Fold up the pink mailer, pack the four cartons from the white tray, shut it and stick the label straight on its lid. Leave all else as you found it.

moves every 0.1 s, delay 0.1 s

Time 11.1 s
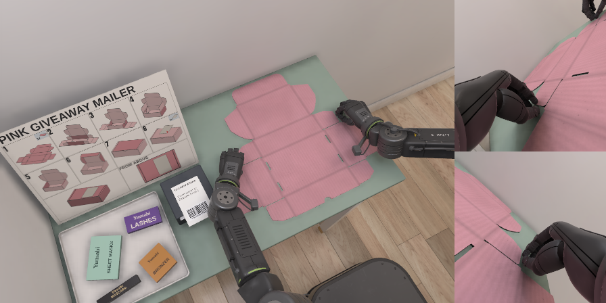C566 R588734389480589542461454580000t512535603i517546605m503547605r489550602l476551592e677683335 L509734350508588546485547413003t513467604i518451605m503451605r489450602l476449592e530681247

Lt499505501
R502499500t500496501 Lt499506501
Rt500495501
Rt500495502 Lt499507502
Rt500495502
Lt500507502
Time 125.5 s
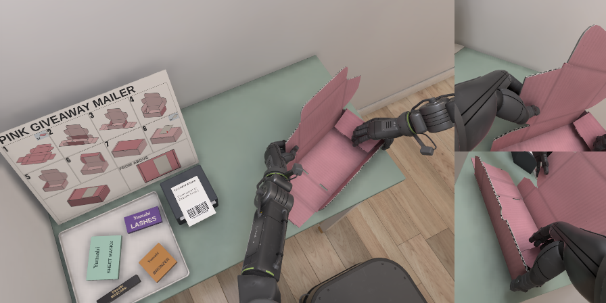C566 R603727360498600499401498515070t512498605i517581605m503582605r489582602l477583589e681632352 L545710351572545553563489423000t513467604i518458605m503459605r490461602l476460592e518661241

R503499504501489502500t500499500e489495499
R505501504500486502500
R507502506500482502500
R507503508499478502500e497512501
R504502510499477503500e496517501
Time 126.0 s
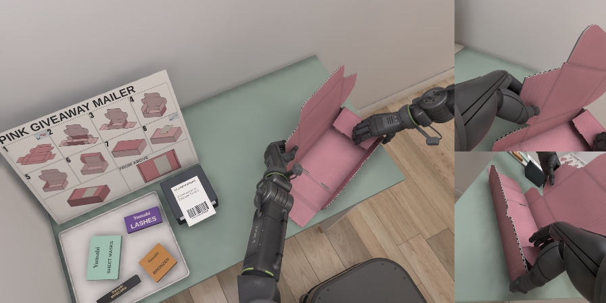C566 R604726363493600499400493494072t513497604i517581605m503582605r489582602l477583589e677629352 L545710350572545553563489423000t513467604i518458605m503459605r490461602l476460592e518661241

R502501511499477503500e498521501
R502501511499477504500e498526500 Le500500502
R502500511499477503500r500499500e497529499
R501501511499477503500e493532497
R501501508499483502500
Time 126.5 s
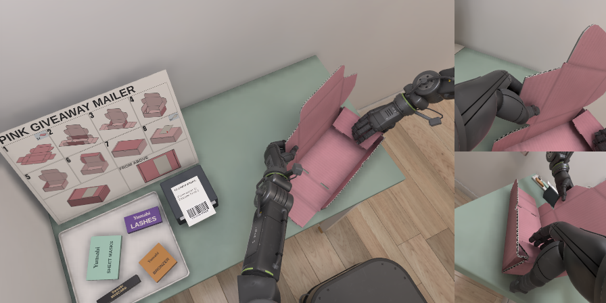C566 R605727367489599494409488459072t512497604i517581605m503582605r489582602l477583589e677637352 L545710351572545553563489423000t513467604i518458605m503459605r490461602l476460592e518661241

R501501504499491502500
R501500501500497501500
R501500500
hold
Rt500502500m500499500l500501500
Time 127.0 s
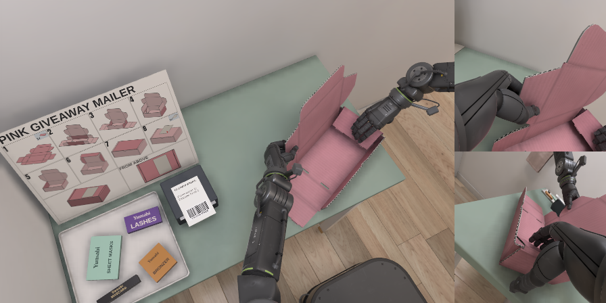C566 R605727370488599492417486446072t512497604i517581605m503582605r490581602l477583589e675644351 L545710351572545553563489423000t513467604i518458605m503459605r490461602l476460592e518661241

R499500501500499500500t500506500i500496500m500500499l500498501
R495500503501496499500m499500500
R493501505501494499500t500505500i500496500m500500501l500496502e483514496
R492501506501494499500t500505500i500501500m500500501l500496502e482515495
R492501506501494499500t500505500l500496502e480516494
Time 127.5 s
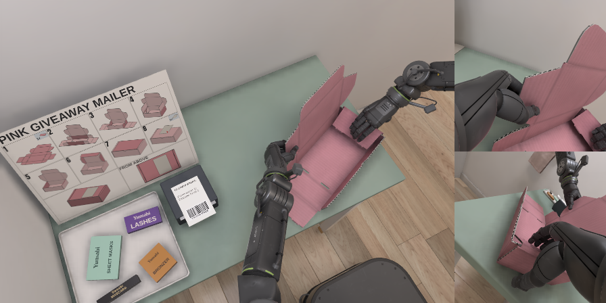C566 R604728371489599492419486443064t513503604i517578605m503582605r489581602l477580590e672645351 L545710351572545553563489423000t513467604i518458605m503459605r490461602l476460592e518661241

R492501506501494499500t500505500m500501499l500496501e479516492
R491500506501494499500t500505500l500495501e476517490
R493501505501494499500t500504500l500496500e476518489 Lt502465478i498522487
R495501503501495499500t500504500l499499499e481514489
R498502501t500504500l499505499e488512492
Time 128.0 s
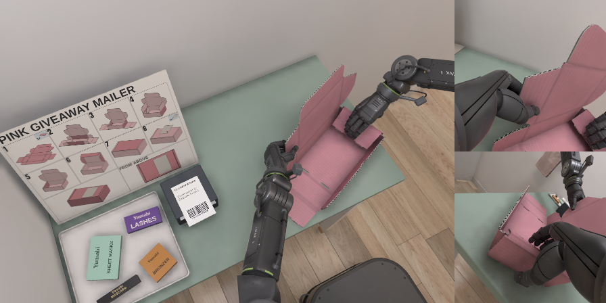C566 R600728374491599492425488435059t513510604i518580605m503583605r489581602l478571593e663652347 L545710351572545553563489423000t513467604i518458605m503459605r490461602l476460592e518661241

R500503500e493509495
R502503500t500503500e496508496
R502502499e497506497
Rt500502500
Rt500502500
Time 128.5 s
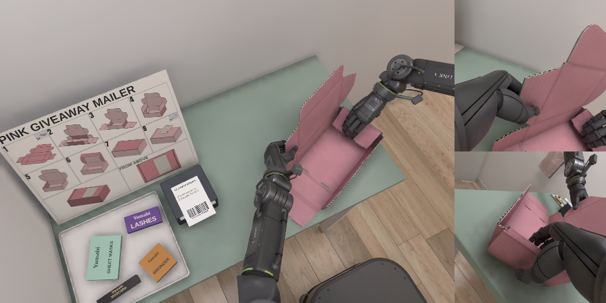C566 R599730375492599492427489433054t513515604i517580605m503583605r489581602l477575592e660655346 L545710351572545553563489423000t513467604i517458605m503459605r490461602l476460592e518661241

hold
Rt500502500
hold
Rt499502500
hold
Rt500502500
hold
Rt500502500
hold
R504499498t500502500
hold
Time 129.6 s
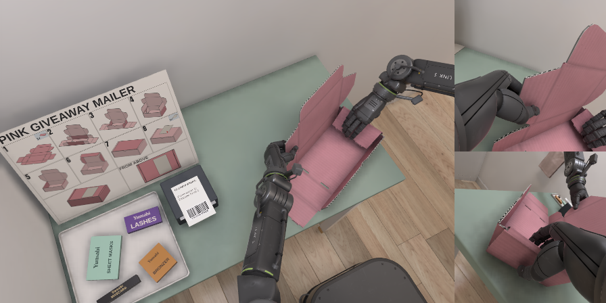C566 R599730375492599492426489433049t513520605i517580605m503583605r489581602l477575592e660656346 L545710351572545553563489423000t513467604i517458605m503459605r490461602l476460592e518661241

Rt500502500
hold
Rt500502500i501500500
hold
Rt500502500i500499500
Ri500499500
R503499497500502500500t500502500 L502499500501501501500
R504499494500505500500t500499499i500498500m500498500l499502499 L503499500502503502500
